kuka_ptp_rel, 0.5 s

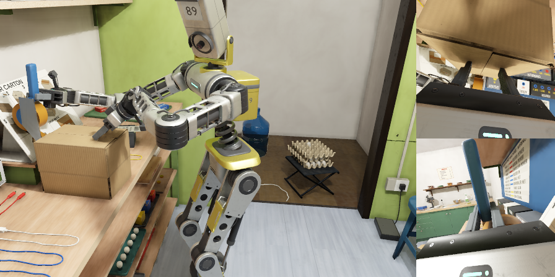R joints 58 20 -30 57 133 -47 -87, 676 -98 340, 48 84 26, 86 -51 7, 22. L joints 84 36 -84 123 45 -70 -116, 469 16 219, 64 -37 -67, 50 87 0, 60. Torso joints 429. Base. Camera 510 1222 675, -32 -87 -38, -94 34 1

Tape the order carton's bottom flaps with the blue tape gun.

R: PTP_REL {A1 0.03, A2 0.02, A3 0.21, A4 0.03, A5 -0.46, A6 -0.07, A7 -1.03}
R: GRIP(0.0)
L: PTP_REL {A1 0.42, A2 0.11, A3 0.54, A4 0.55, A5 -0.26, A6 -0.01, A7 0.31}
